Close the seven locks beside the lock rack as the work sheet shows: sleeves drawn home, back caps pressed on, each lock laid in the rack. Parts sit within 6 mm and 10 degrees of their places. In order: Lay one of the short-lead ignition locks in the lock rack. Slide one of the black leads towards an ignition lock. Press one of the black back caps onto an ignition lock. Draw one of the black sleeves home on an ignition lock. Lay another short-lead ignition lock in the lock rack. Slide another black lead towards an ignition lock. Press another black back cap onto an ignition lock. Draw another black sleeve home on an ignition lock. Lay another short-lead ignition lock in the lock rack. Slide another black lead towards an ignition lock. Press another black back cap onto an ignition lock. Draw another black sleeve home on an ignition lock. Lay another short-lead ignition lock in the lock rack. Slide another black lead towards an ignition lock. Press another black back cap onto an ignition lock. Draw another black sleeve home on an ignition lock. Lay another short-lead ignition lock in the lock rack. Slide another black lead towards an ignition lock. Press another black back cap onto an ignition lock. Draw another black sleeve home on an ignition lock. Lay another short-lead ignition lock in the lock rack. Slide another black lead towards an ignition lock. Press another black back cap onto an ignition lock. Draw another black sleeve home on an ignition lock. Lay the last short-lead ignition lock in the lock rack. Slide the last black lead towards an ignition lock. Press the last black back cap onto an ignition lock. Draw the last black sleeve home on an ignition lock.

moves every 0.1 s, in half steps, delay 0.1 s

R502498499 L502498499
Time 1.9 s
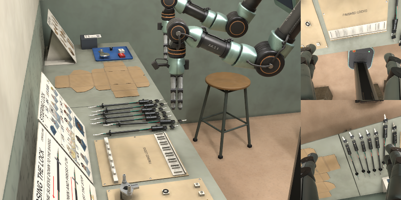C524 R520634682500600500500500400126t500425646i512574647m488574647e595602681 L522638565500600500500500600126t500575645i512426647m488426647e598604564

B502498500
B506493499
B512485498
B517476497
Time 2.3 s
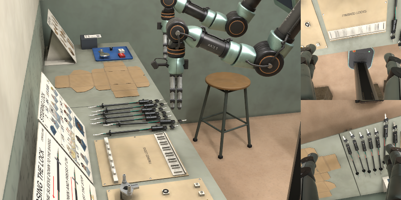C524 R519634683500600500499500400126t500425646i512574647m488574647e594602682 L521638566500600500501500600126t500575645i512426647m488426647e597604565

B523468496
B529461495
B533456494
B537450493
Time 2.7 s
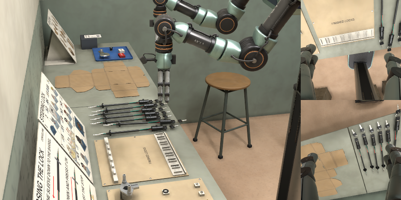C524 R510634699500600500498500400126t500425646i512574647m488574647e586602694 L510638582500600500502500600126t500575645i512426647m488426647e588603578

B539448493
B543444493
B543443493
B544441492
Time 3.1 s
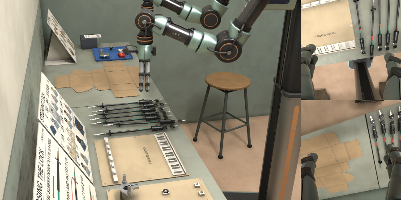C524 R495634723500600500496500400126t500425646i512574647m488574647e572602717 L493638607500600500504500600126t500575645i512426647m488426647e572604600

B543442492
B543442492
B541445493
B537450494
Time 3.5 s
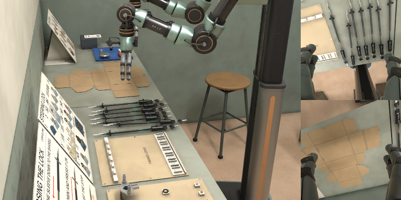C524 R480634751500600500494500400126t500425646i512574647m488574647e557602743 L475638635500600500506500600126t500575645i512426647m488426647e554604626

R505496496 B534455494
B530460495
B525466496
B519474497
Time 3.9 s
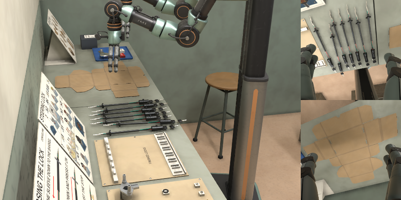C524 R469634772500600500492500400126t500425646i512574647m488574647e545602764 L462638656500600500507500600126t500575645i512426647m488426647e540604647

B515481497
B509490498
hold
hold
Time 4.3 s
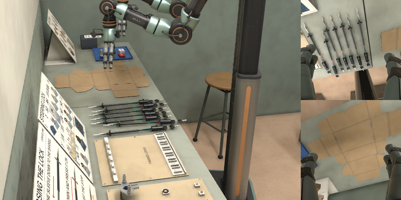C524 R465634780500600500492500400126t500425646i512574647m488574647e540602773 L457638664500600500508500600126t500575645i512426647m488426647e534604656

hold
hold
hold
hold
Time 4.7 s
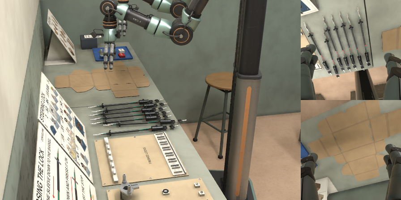C524 R465634779500600500492500400126t500425646i512574647m488574647e540602773 L458638662500600500508500600126t500575645i512426647m488426647e534604656

R502504495496500502500t500507500i500493500m500493500 L507502495500506500500t500492500i500508500m500508500
R507510480493502505500t500512500i500488500m500488500 L518504486500512500500t500488500i500512500m500512500
R510520463488504507500t500511500i500489500m500489500 L536512472500524500500t500489500i500511500m500511500
R514526451483506512500t500509499i500490499m500490499 L544516461500534500500t500491500i500511500m500511500
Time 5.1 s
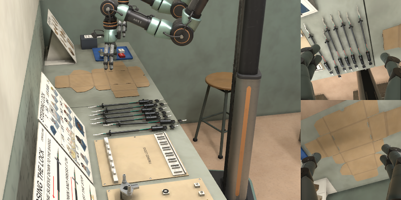C524 R465636777498600497491497400113t500434646i512564647m488564647e541603773 L459639662500600500514500599113t500566646i512436647m488436647e535604655

R511532445480506513500t500507500i500489500m500489500 L551520456500540500500t500493500i500511500m500511500
R509530446480508513500t500506500i500489500m500489500 L546520461500540500500t500494500i500511500m500511500
R508530447477508512500t500506500i500488500m500488500 L546522461500542500500t500494500i500511500m500511500
R508528449477506512500t500507500i500489500m500489500 L543520462500540500500t500494500i500511500m500511500
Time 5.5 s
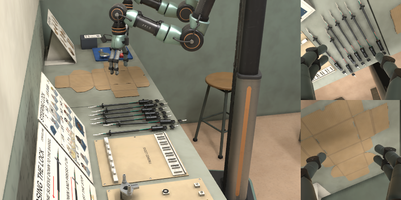C524 R467642766489598483487482402091t500443646i512551647m488551647e549606770 L469644653500600500540500591091t500557646i512449647m488449647e544608649

R507526449478506514500t500507500i500489500m500489500 L543520464500540500500t500493500i500511500m500511500
R507524449480506513500t500508500i500488500m500488500 L543520464500540500500t500492500i500511500m500511500
R506520452479506511500t500509500i500488500m500488500 L542520465500540500500t500491500i500512500m500512500
R505518450477506512500t500509500i500488500m500488500 L540520466500542500500t500491500i500512500m500512500
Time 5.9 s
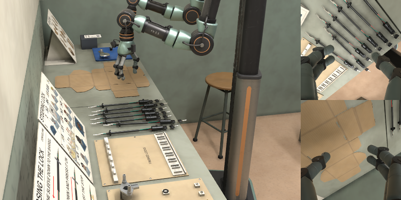C524 R468648755480593470485467407068t500452646i512538647m488538647e556609767 L477648646500600500565500576069t500548646i512462647m488462647e553611640

R504516453477506512500t500509500i500488500m500488500 L537520469500540500500t500491500i500512500m500512500
R503516455477506512500t500510500i500487500m500487500 L537520469500540500500t500490500i500511500m500511500
R502514458478506509500t500512500i500487500m500487500 L536520472500540500500t500489500i500506500m500506500
R502514458476506510500t500512500i500494500m500494500 L536522472500540500500t500488500i500504500m500504500
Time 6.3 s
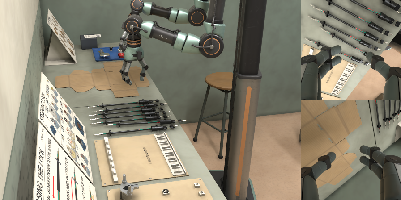C524 R468651746472585456484451414042t500464646i512523647m488523647e562611765 L485652639500600500584500555044t500537646i512475647m488475647e561611631

R502510460476506510500t500513500i500495500m500495500 L534522472500540500500t500491500
R501508461477506512500t500513500 L532520473500540500500t500494498i500507498m500507498
R500506463479504511500t500503499i500495499m500495499 L529518477500540500500t500496500i500501500m500501500
R500506465476504510500t500509496i500491497m500491497 L529520477500540500500t500493498i500504499m500504499
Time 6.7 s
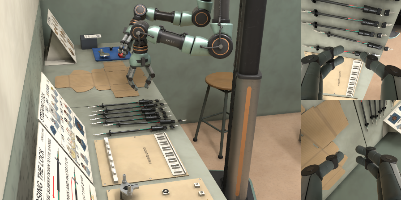C524 R467653737464575445485437424020t500479646i512517647m488517647e567611763 L491657634500600500596500529028t500526645i512480646m488480646e568610623

R499504468476504510500t500504500i500500499m500500499 L529520477500542500500t500487497i500507498m500507498
R499504468476506510500t500503501i500503501m500503501 L528520479500540500500t500499500i500498500m500498500
R498502470476506510500 L526520480500540500500i500496501m500496501
R499500472477504508500i500502501m500502501 L524520481500540500500
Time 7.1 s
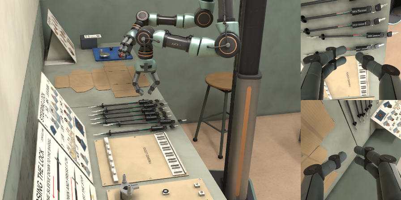C524 R466654730457562435488424436015t500483645i512515646m488515646e570612762 L496661629500600500600500500019t500519644i512482646m488482646e574607616

R498500475477504508500 L523520482500542500500
R496498476476504510500 L521520482500540500500
R498496479476502510500 L520520485500540500500
R498496479476502510500 L520520487500540500500
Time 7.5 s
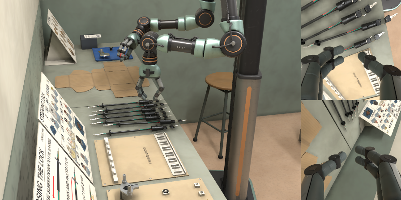C524 R465654724452548427491414449016t500483646i512516647m488516647e572612761 L501666625500600500596500472026t500522645i512479647m488479647e578605611

R497494482475502508500 L520520487500542500500
R497494484475504508500 L517520488500540500500
R498494486475502508500 L515520489500540500500
R497494488477502508500 L515520489500540500500
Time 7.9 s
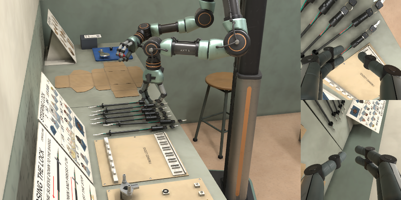C524 R464653720448532421496406465016t500483646i512516647m488516647e571612761 L504670623500600500584500445026t500522645i512479647m488479647e581603609

R497492493483502505500 L513520490500540500500
R498494496489502505500 L512520493500540500500
L510520493500540500500
L511518495500540500500
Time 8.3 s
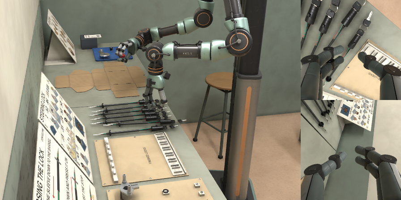C524 R463652719446521419499403476016t500483646i512516647m488516647e570612760 L506675621500600500565500424026t500522645i512479647m488479647e583603608

R503498501 L509520496500540500500
L507520497500540500500
L506520498500540500500
L504518498501540502500
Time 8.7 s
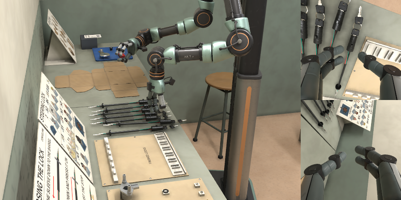C524 R463652719446521419499403476016t500483646i512516647m488516647e569612760 L508679620501600500541500409026t500522645i512479647m488479647e584603608

L502514499499530503500
L502508499498520501500
L503502501
L503500501500502500500
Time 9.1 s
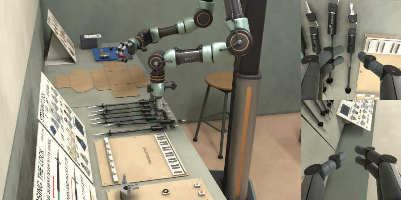C524 R463652719446521419499403476016t500483646i512516647m488516647e569612760 L508682619500600500522500403026t500522645i512479647m488479647e584603610

hold
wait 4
R504496500 L503496501
L504496500
hold
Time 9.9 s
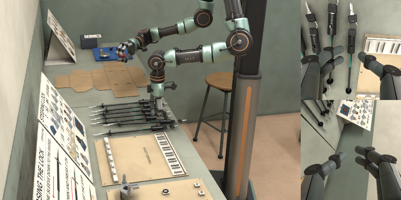C524 R463652719446521419499403476016t500483646i512516647m488516647e570612760 L508682620500600500522500403026t500522645i512479647m488479647e584603610

hold
hold
L500506500
L502514499
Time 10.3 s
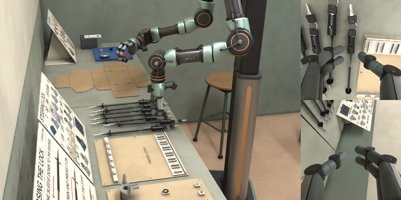C524 R464652719446521419499403476016t500483646i512516647m488516647e570612760 L508682619500600500522500403026t500522645i512479647m488479647e584603610

L504526498
L504534498
L504540498
L504540498
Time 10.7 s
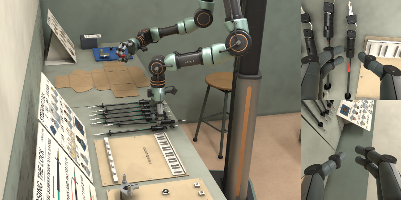C524 R464652719446521419499403476016t500483646i512516647m488516647e570612760 L508688619500600500523500403026t500522645i512479647m488479647e583604612

L502536499
L502528499
L502520499
L503512501
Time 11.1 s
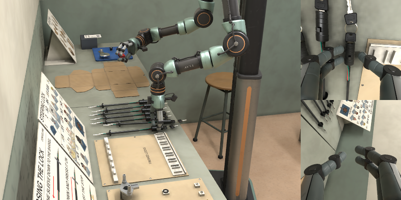C524 R464652719446521419499403476016t500483646i512516647m488516647e570612760 L508695619500600500522500403026t500522645i512479647m488479647e582606615

L501506502
hold
hold
Lt500496500i500504500m500504500
Lt500489500i500511500m500511500
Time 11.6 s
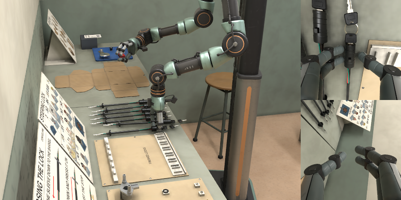C524 R464652719446521419499403476016t500483646i512516647m488516647e570612760 L508697619500600500522500403026t500522645i512479647m488479647e581606615

Lt500495499i500505499m500505499
Lt500501500i500501500m500501500
Lt500491496i500507497m500507497
Lt500481492i500514495m500514495
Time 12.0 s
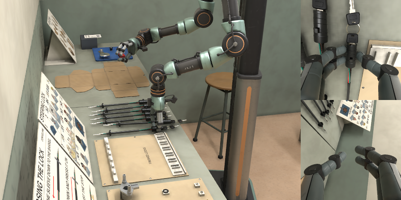C524 R464652719446521419499403476016t500483646i512516647m488516647e570612760 L508697619500600500523500403019t500519646i512483647m488483647e581606615

Lt500475488i500519492m500519492
hold
Lm500519492
Lt500478489
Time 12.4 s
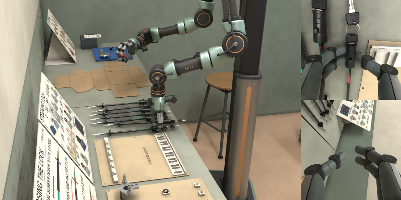C524 R464652719446521419499403476016t500483646i512516647m488516647e570612760 L508697619500600500523500403015t500516645i512484646m488484646e581606615

hold
L503496501
L502490499504500505500
L502482499507502510500
L504464498512502519500
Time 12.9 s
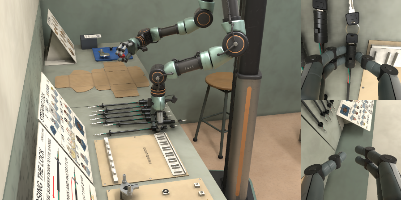C524 R464652719446521419499403476016t500483646i512516647m488516647e570612760 L508696619499600501523501403015t500516644i512484646m488484647e582606615

L503448501520504526500
L498438516525508528500
L490438537527514523500
L478448566526522515500
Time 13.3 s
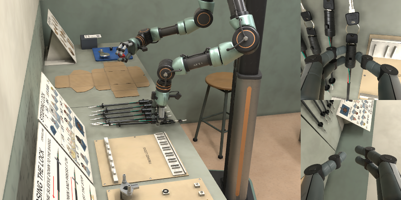C524 R464651719446521419499403476016t500483646i512516647m488516647e570612760 L508687620484598513518516403015t500516644i512484646m488484647e590598603

L466460588523528508500
L461468606522532501500
L465472606520532496500
L466472608520534496500
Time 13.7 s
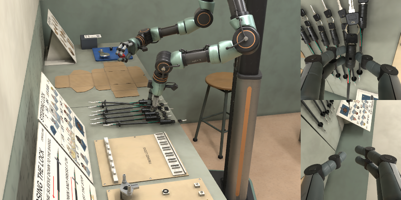C524 R464652719446521419499403475016t500483646i512516647m488516647e570612760 L502679636482593532500533406015t500516644i512484646m488484647e588601606

L468472603518534497500
L470470602521534498500
L473468599521534498500
L474464598521534498500
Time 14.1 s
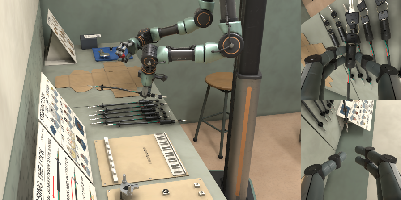C524 R464652719446521419499403476016t500483646i512516647m488516647e570612760 L495673658494588548479545414015t500516644i512484646m488484647e577609622

L475464593518534497500
L476464591520534496500
L478464586520534496500
L482466571516530497500
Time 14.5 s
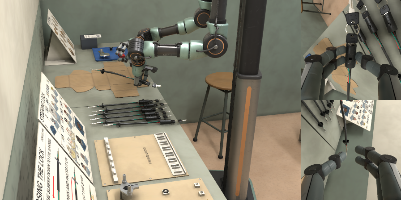C524 R464652719446521419499403476016t500483646i512516647m488516647e570612760 L490666678509580559460557428015t500516644i512484646m488484647e564612637

L487472556513524499500
L493482535511514500500
L496486521506508499500
L501492508503504501500
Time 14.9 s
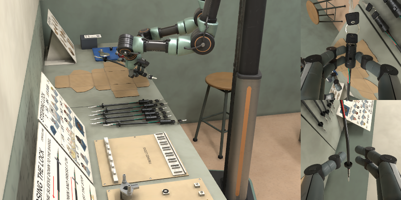C524 R464652719446521419499403476016t500483646i512516647m488516647e570612760 L487661690521574564450565442015t500516644i512484646m488484646e554611646

hold
hold
hold
R496502495
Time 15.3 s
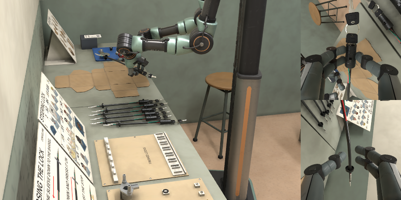C524 R464652719446521419499403476016t500483646i512516647m488516647e570612760 L487660691522573565449565444015t500516644i512484646m488484646e553611646

R490504487
R482506477
R480508474500502500500
R483506477
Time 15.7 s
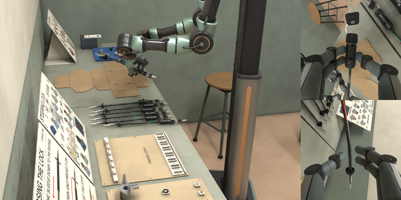C524 R461653716446521419499403476016t500483646i512516647m488516647e567611759 L487660691522573565449565444015t500516644i512484646m488484646e553611646

R490504482 L502498499
R497502493500500500500
Lt500479490
hold
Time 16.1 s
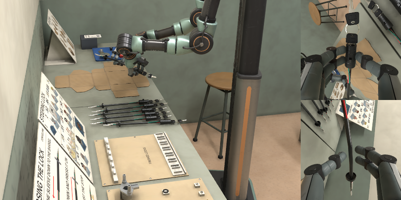C524 R459654713445521419499403476016t500483646i512516647m488516647e564611756 L487660691522573565449565444015t500516644i512484646m488484646e553611646

Rt500505500i500495500m500495500
hold
Rt500506500i500494500m500494500
Rt500505500i500494500m500494500
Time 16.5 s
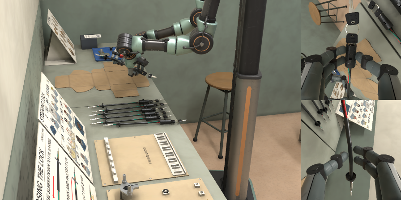C524 R459654713445521419499403476008t500487646i512512647m488512647e564611756 L487660691522573565449565444015t500516644i512484646m488484646e553611646

Rt500501500i500494500m500494500
Rt500503499i500498499m500498499
Rt500508496i500496497m500496497
Rt500512494i500494496m500494496
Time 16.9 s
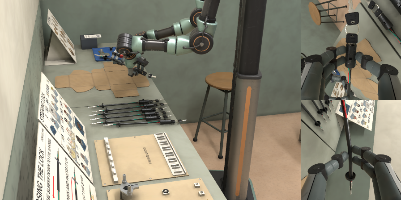C524 R459654713445521419499403476005t500487646i512510647m488510647e564611756 L487660691522573565449565444015t500516644i512484646m488484646e553611646

R504498498t500511495i500493497
R508500494m500492497
R518502490i500492497
R530504483
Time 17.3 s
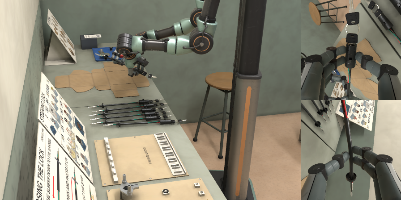C524 R459654712445521419499403476003t500489645i512510647m488510646e565611756 L487660691522573565449565444015t500516644i512484646m488484646e553611646

R536506478
R541506474
R538506477
R532506482
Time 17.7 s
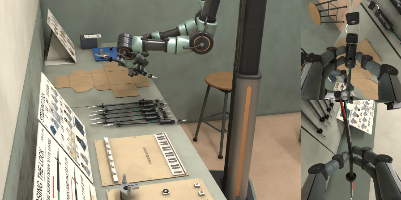C524 R466656708445521419499403476003t500489645i512510647m488510646e570611753 L487660691522573565449565444015t500516644i512484646m488484646e553611646

R519502490t500507497i500494498m500494498
Rt500502499i500498499m500498499
R504500498t500499500i500501500m500501500
Rt500498500i500502500m500502500
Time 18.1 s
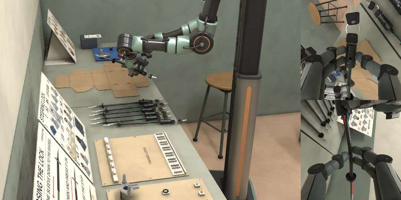C524 R469656706445521419499403476005t500488645i512510647m488510647e574611751 L487660691522573565449565444015t500516644i512484646m488484646e553611646

Rt500497500i500503500m500503500 Li500519491m500520491
Ri500503500m500503500
hold
hold
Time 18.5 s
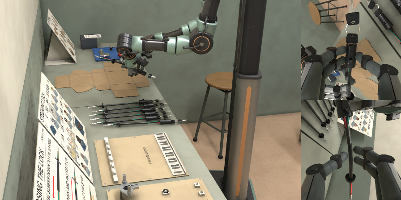C524 R469657706445521419499403476011t500485646i512514647m488514647e574611751 L487660691522573565449565444015t500516644i512484646m488484646e553611646

hold
R503498501
Rt500499500
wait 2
R513494514
R518490532
R495488550498500496500
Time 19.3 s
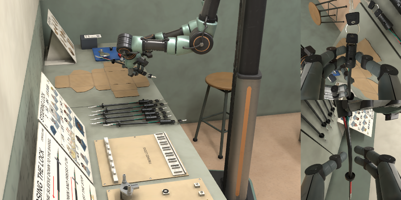C524 R470656708445521419499403476013t500484646i512514647m488514647e575611751 L487660691522573565449565444015t500516644i512484646m488484646e553611646

R463488557495500493500
R436490558494500492500
R426494551494500492500t500501500i500499500m500499500
R430496534t500504499i500497499m500497499
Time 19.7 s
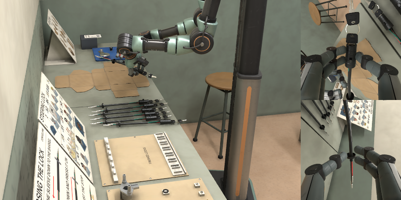C524 R462654719446521418494402479013t500484646i512514647m488514647e569612760 L487660691522573565449565444015t500516644i512484646m488484646e553611646

R441498514t500503500i500498500m500498500
R456502495t500503499i500497499m500497499
R472502479t500499500i500501500m500501500
R492502475t500499500i500501500m500501500
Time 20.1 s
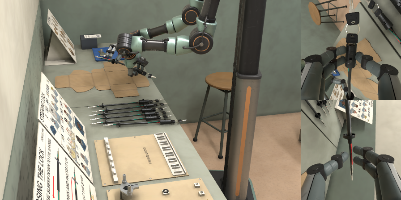C524 R450655721447520418493402480007t500488645i512512646m488511646e555609763 L487660691522573565449565444015t500516644i512484646m488484646e553611646

R510502478t500499501i500501501m500501501
R534502472499494494500
R551504467500488489500i500499500
R553504466499482483500m500499500
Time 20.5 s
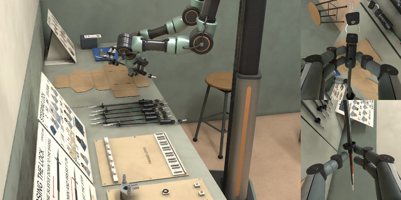C524 R453656716449522417491402480009t500486646i512513647m488513647e555609760 L487660691522573565449565444015t500516644i512484646m488484646e553611646

R548504469497474477500
R541502469497470473500
R540504472497470473500
R542506471497470473500
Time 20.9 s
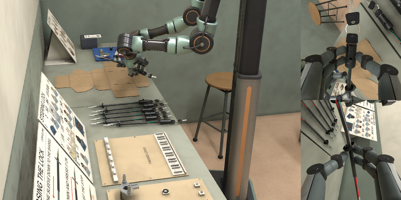C524 R463657709469527409479405479008t500486646i512512647m488512647e555609758 L487660691522573565449565444015t500516644i512484646m488484646e553611646

R542506471498470475500
R544506470498470475500
R542504471498472475500
R534502477498478479500
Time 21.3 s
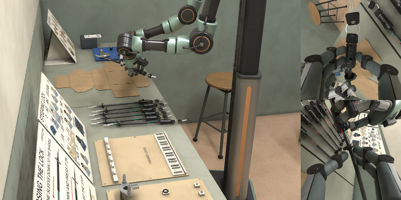C524 R472659703493529404467409475008t500486646i512512647m488512647e549607757 L487660691522573565449565444015t500516644i512484646m488484646e553611646

R523502483500484485500
R518502490
R516500491
R518502492
